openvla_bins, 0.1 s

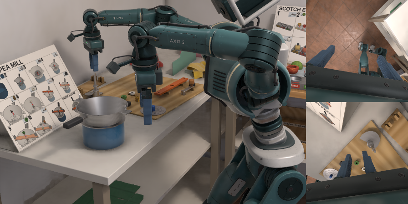R -243 -144 2111, 3 93 36, -40 -32 86, 28. L -19 24 1359, 3 93 37, -10 -36 93, 110. Base. Camera 1658, -3 -93 -37

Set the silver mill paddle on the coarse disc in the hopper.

126 126 138 128 127 127 66 128 128 128 128 128 128 255 128 128 128
